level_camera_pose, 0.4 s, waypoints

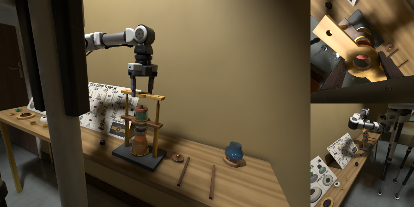R -47 132 598, -1 100 0, 84 0 54, 66. Base. Camera 432, 2 28 96, 100 -6 0
R488533399499600500584500554066 B500500500

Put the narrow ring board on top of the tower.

R488533399500600499584500554055
